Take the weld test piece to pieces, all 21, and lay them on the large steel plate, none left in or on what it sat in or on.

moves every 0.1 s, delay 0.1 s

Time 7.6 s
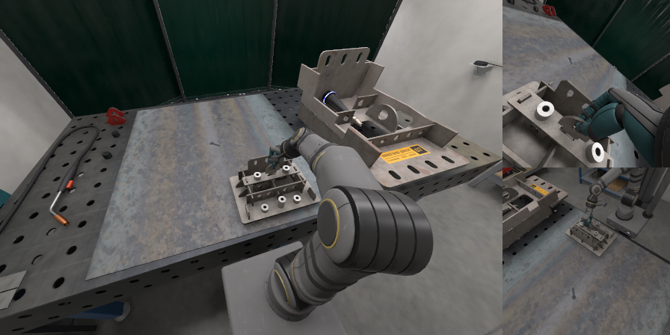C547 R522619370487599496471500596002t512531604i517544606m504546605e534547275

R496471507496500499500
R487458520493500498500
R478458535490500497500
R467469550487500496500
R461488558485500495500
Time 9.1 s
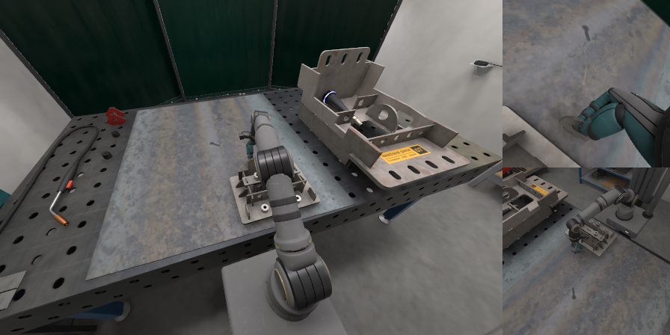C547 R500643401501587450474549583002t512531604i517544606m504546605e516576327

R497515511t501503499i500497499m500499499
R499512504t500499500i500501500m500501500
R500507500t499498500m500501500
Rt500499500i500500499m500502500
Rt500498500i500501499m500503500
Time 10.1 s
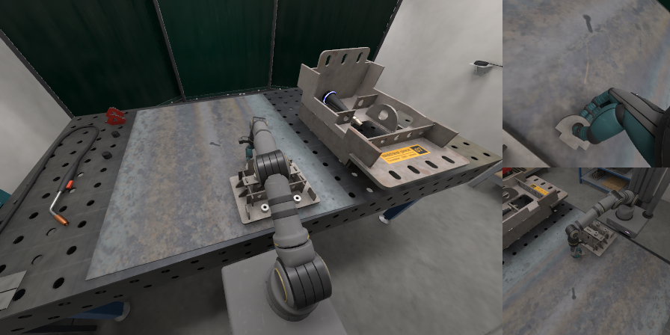C547 R500650404502586449475550583018t512523604i517555605m504553605e515582331

hold
R500499502502500501500i500497500
R497497511507500502500i500498500
R496491517512500504500t500496500i500503500m500504500
R496475515512499503500t500491500i500509500m500511500
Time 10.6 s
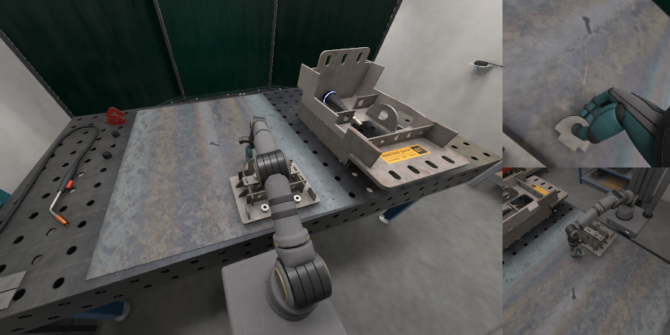C547 R499650407500588453474545585018t513524604i517555605m503554605e516581330

R499456506511497502500t500486500i500513500m500514500
R503436497510494501500
R509424490510491501500
R517422483510489501500
R527429476510488501500
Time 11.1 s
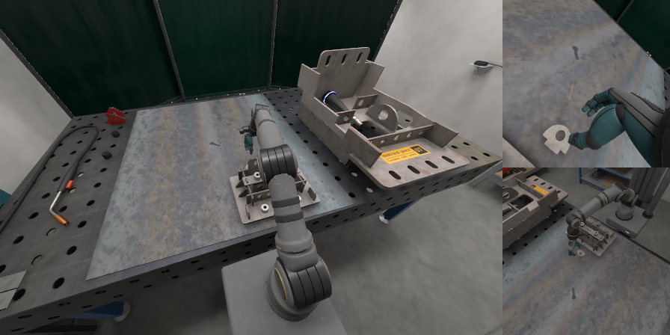C547 R499630409500595468467530589045t512511604i517567605m503568605e518571324

R541449464511488501500e519458451
R553470454511488501500e522459442
R560488446511488501500
R562499443511489502500
R558514445510489502500
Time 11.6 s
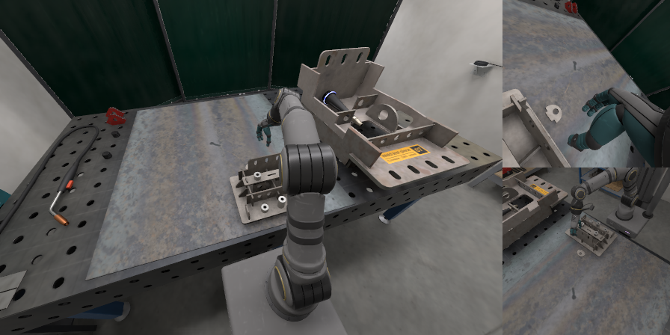C547 R518609393503599486450514586046t512510604i517568605m503569605e527552301

R551527451509490502500
R535536467506492501500
R520536483504495501500
R508525495
hold
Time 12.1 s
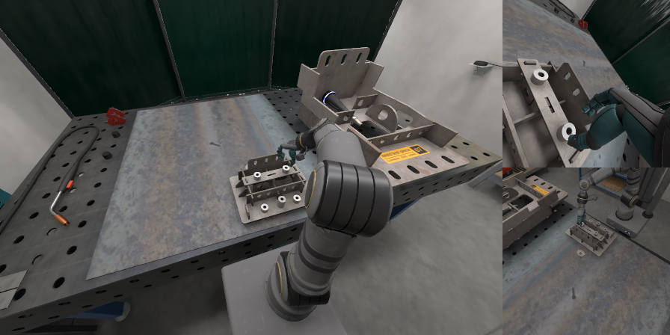C547 R537621375501600500438500579046t512510604i517568605m503569605e533548287

R501503500
hold
hold
R500506500
R500513500
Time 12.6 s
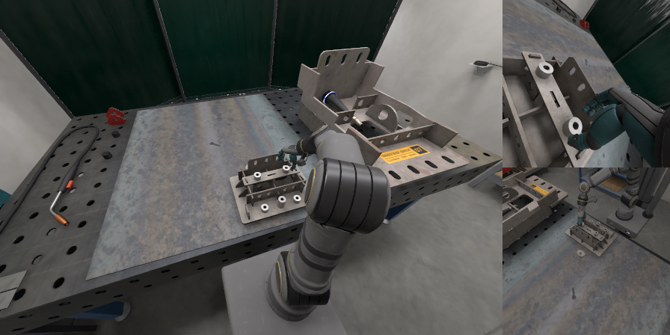C547 R538623374501600500438500579046t512510604i517568605m503569605e533548287

R500518501
R501517501
R501511501
hold
hold
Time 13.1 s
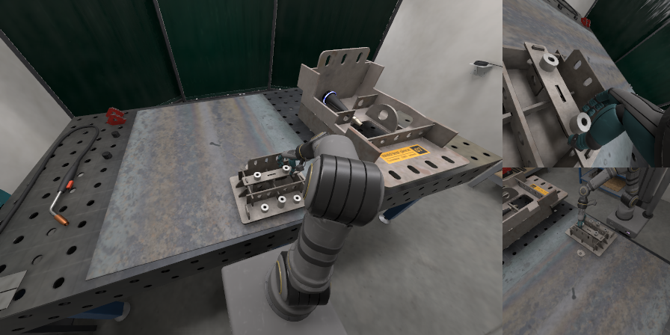C547 R538629374501600500438500579046t512510604i517568605m503569605e533548290

Rt500504500i500497500m500497500
Rt500509500i500492500m500492500
Rt500513500i500488500m500488500
Rt500503500i500497500m500497500
Rt501505499i500497499m500499499
Rt501508498i500496499m500500499
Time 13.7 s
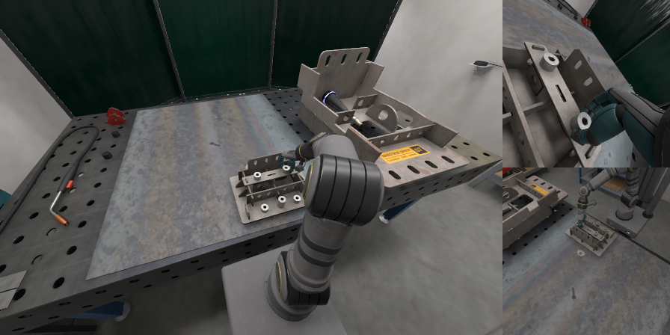C547 R538629374501600500438501579028t513519605i517559605m503559605e533548290

Rt501511498i500493499m500496500
Ri500494499m500497500
Rt500510498i500494499m500497500
R499497501i500493498m500497499
R499493501t501510498
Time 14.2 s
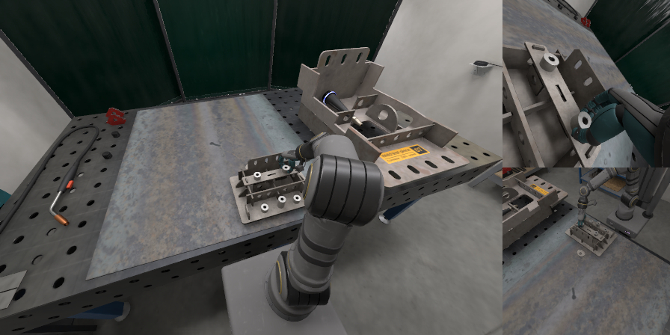C547 R538629374501600500438500579025t513521604i518558605m503558605e533548290

R499485501
R499481501t502511498
R500484501
hold
hold
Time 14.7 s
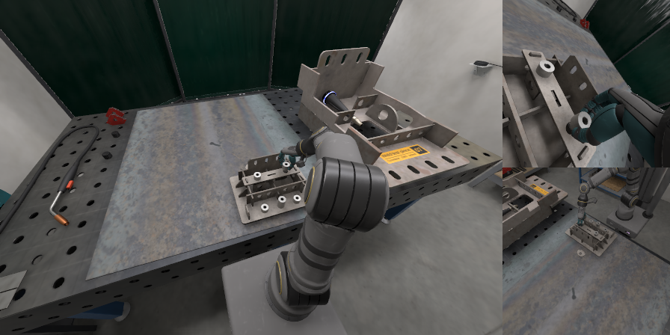C547 R537624375501600500438500579024t513521604i518558605m503557604e533548287

hold
R499487502500501500500
R495474506500502500500
R484462517500504500500
R471461529500505500500
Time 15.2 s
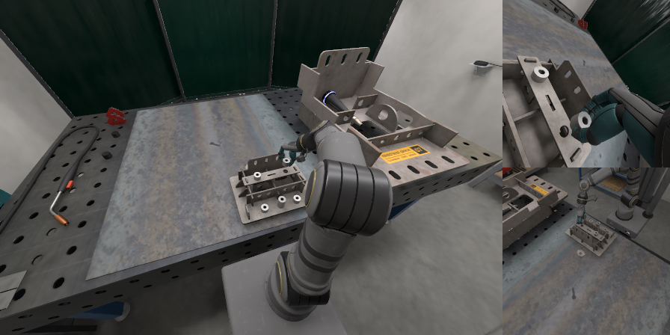C547 R537618376501600500439500580024t513521604i518558605m503557604e533548286

R458472541500507500500
R451485548500508500500
R448495552500509501500
R448500554501509501500
R449509553501509500500
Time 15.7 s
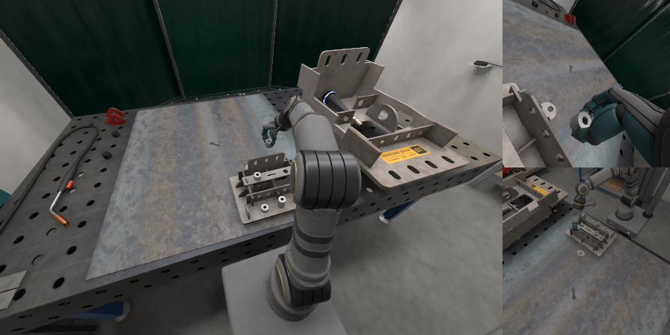C547 R517608395501600499449501586024t513521604i518558605m503557604e529550295

R452520550501509500500
R460539540501509500500
R470555529501509501500
R481567518501508500500
R489569511501508500500
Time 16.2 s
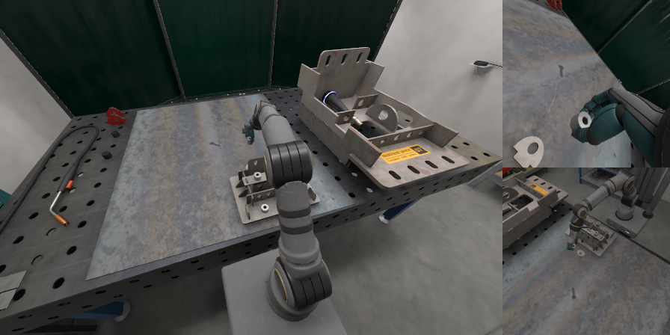C547 R499623413500600499461501592024t513521604i518558605m503557604e520560313

R494564505501506500500
R499553502501505500500
R501537500
R502523500t501507498i499494499m501499500
R501511500t500503500i500498500m500499500
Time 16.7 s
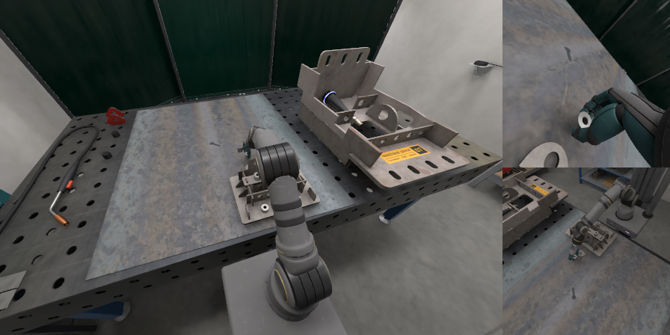C547 R497647415500600500469500595024t513521604i518558605m503557605e516568320

Rt500499500i500501500m500501500
Rt500499500i500501500
Rt500498500i500502500m500502500
Rt500498500i500503500m500503500
Rt500493500i500506500m500506500
Rt500491500i500508500m500508500
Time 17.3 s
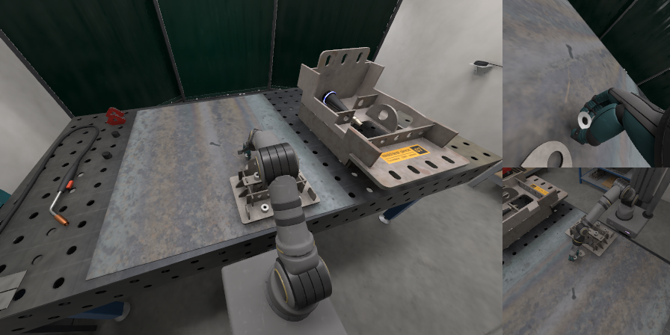C547 R497649415500600500469500595030t513518605i518561605m503560605e516568321

Rm500507500
hold
hold
hold
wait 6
R501486499
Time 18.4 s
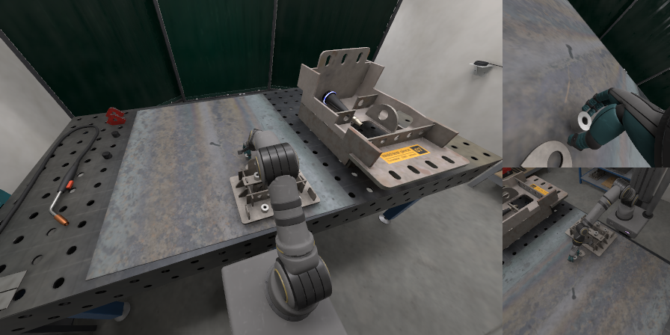C547 R497649415500600500469500595046t513510605i518568605m503568605e516568321

R501471499t500504500i500497500m500498500e495491490
R502451498500501500500t500510500i500491500m500492500
R504438496t500506500i500494500m500494501
R509431490t500505499m500499500
R515433481t500501500i500498500m500499500
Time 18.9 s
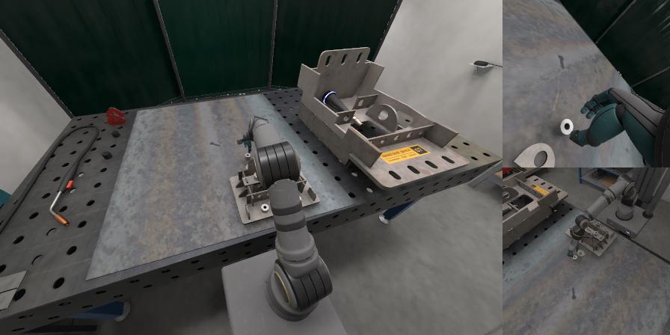C547 R498628414500600500469500595033t513517605i518562605m503563605e516562314

R524445466t500504500i500495500m500495500
R532460452500501500500m500495500
R538479444t500504500m500495500
R538494443499501500500t500503499i499498499m500499499
R531507454t500501500i500499500m500498500
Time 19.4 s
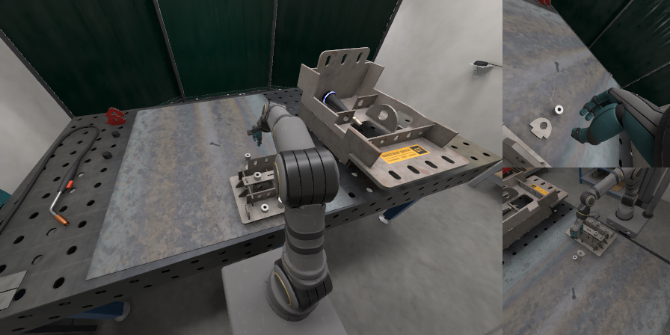C547 R510612396500600501470499596024t513521605i518557605m503558605e523551298

R523513468t500502500i500498500
R513512483t500506499i500496500m500498500
Rt499500500i500501500m501500500
hold
hold
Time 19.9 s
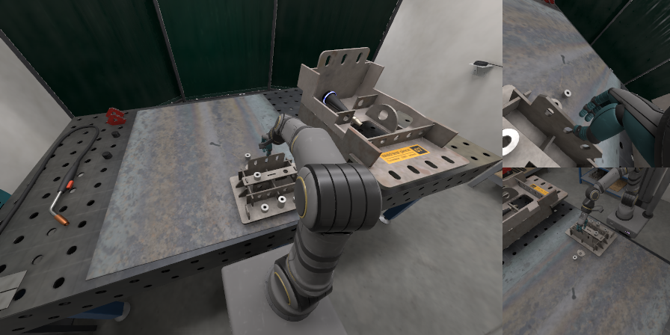C547 R517616385500600500471500596019t513525604i518555605m504556605e529547286

hold
R501512500t500499500
R502522500
R502529500
R502527500
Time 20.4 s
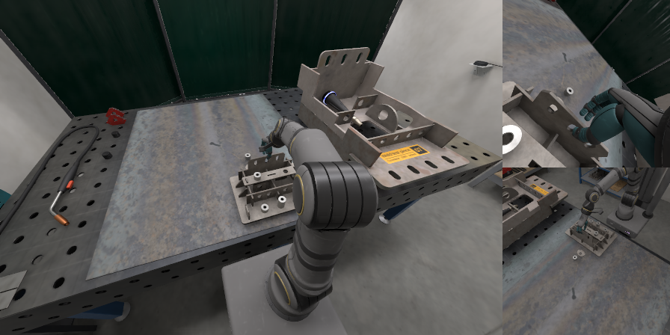C547 R518622385500600500471500596023t512522604i518557605m504557605e528548288

R501518500
R501508500
hold
Rt500502500i500498500m499498500
Rt500504500i500496500m499495500
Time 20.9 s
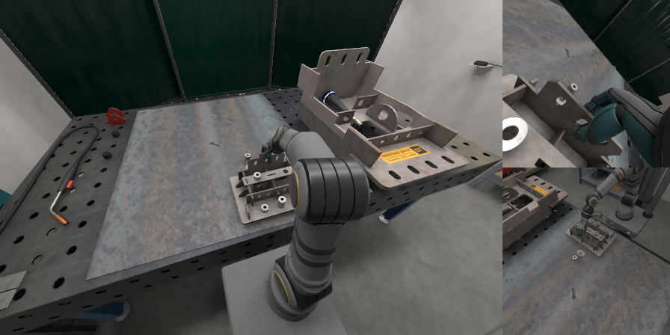C547 R518626385500600500471500596023t512522604i518557605m504557605e528548289

Rt500504500i500496500
Rt500504500i500496500m500495500
Rt500504500i500496500m500495500
Ri500495500m500495500
Rt500504500i500495500m500495500
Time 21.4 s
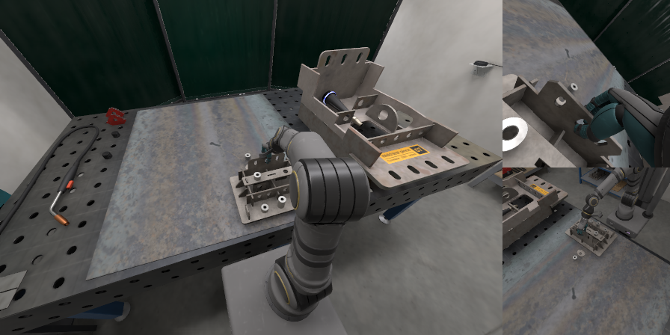C547 R518626385500600500471500596009t513528604i518550605m503549605e528548289

Rt500504500i500495500m500495500
Rt500504500i500495500m500501500
Rt500504500
Rt500504500i500500499
R500498500t500504500i500500499
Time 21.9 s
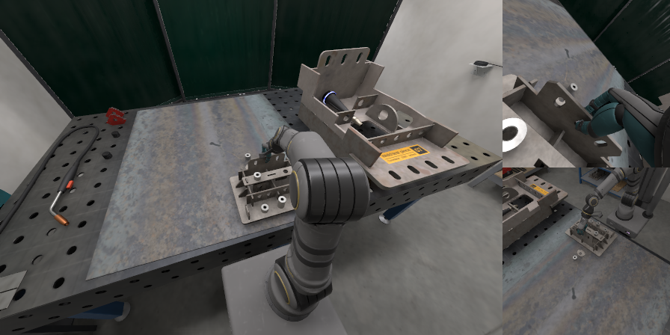C547 R518626385500600500471500596002t513533604i518546606m503548605e528548289

R500495500t500503499i499495498m500498499
R500488501t501512495i499487496m501494498
R500483501t503521489i498481492m501491496
R500475501t503518491i498484494m501494497
R501467501t502522489i498483492m500493497
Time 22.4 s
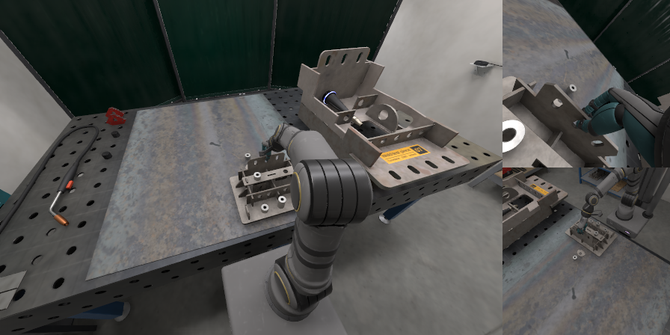C547 R518623385500600499471501596000t514535604i519545606m504546605e528548288

R501459501t501525487i496482491m500493497
R501459500t502528484i494480489m500492496
R500461499t503530482i498480489m500490495
R500467499t503528482
R500477499t503527483m501490495
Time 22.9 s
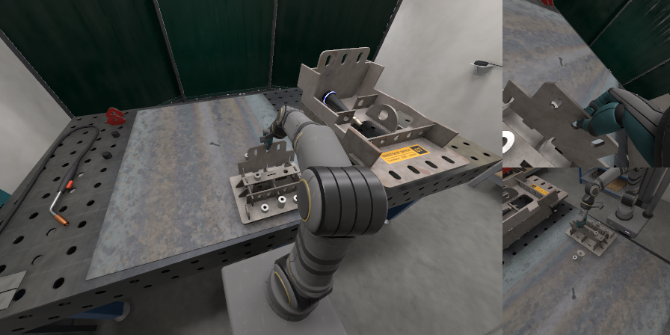C547 R518607385500600500471500596000t513538603i517542605m502545605e530547284

hold
hold
hold
R499486499
R495476496499500500500
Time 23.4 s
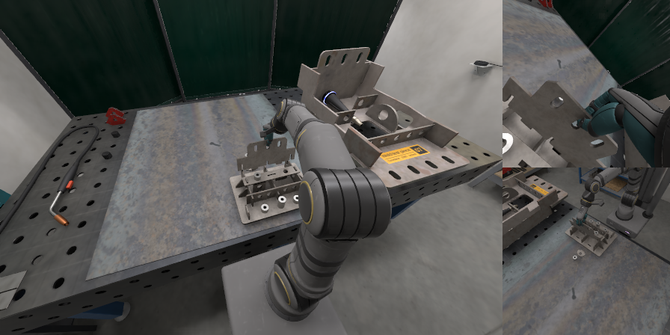C547 R518604385500600500471500596000t514538603i517542605m503546605e530547283

R483468487497501499500t503526484
R470469475496501499500
R458476466495501498500
R451484461494501499500
R447491460493502498500
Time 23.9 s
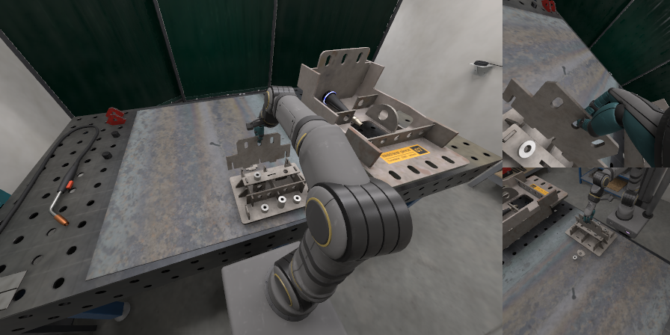C547 R507594376502600496472505596000t514537603i517542605m503546605e532546278

R446495459493502498500
R445496459493502498500t502526485m501490494
R446497459493501499500
R447496460493501499500
R448496460493501499500
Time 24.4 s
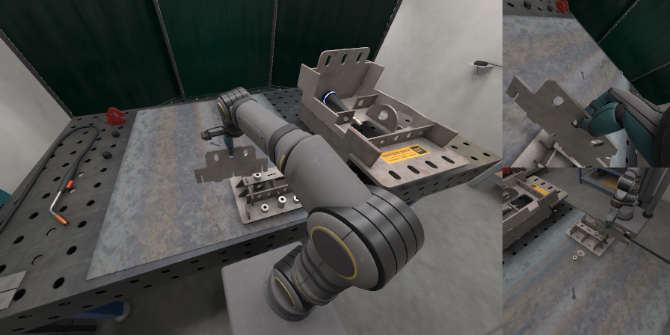C547 R480593355505599485475516595000t514537603i517542605m506546605e531546273

R447497459493502499500
R447498459492502499500
R446498459492502499500
R447500460492502498500
R447505461493501499500m498488493
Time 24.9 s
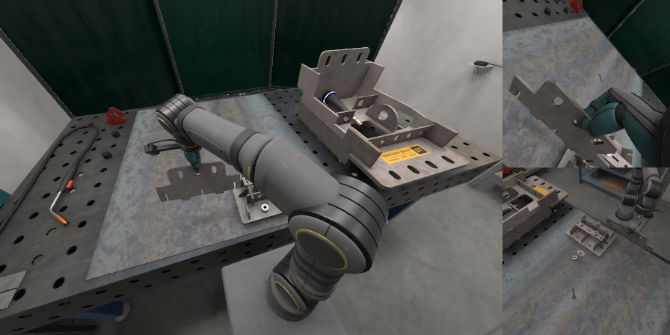C547 R456594336507596474478527594000t514537603i517542605m506547605e525547278

R450514463493501499500
R459530469493501499500
R469545476493502499500m503490495
R481557484494502499500
R490560491494502500500
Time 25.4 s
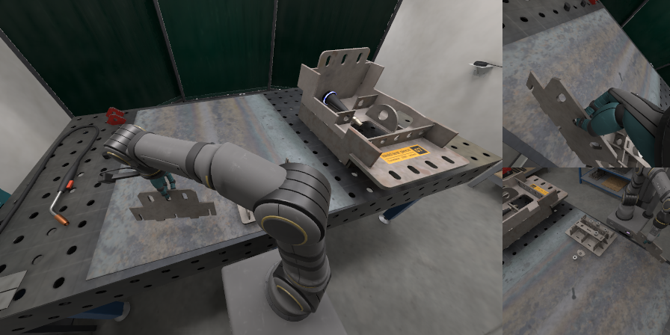C547 R439606323509593465481536591000t515537603i517542605m503546604e516549284

R497556497495501500500t500527484m500489494
R501548501496501500500
R501536505496500500500i499480489
R500526509495500500500t500526485
R498517514492500499500i499480488m503491496
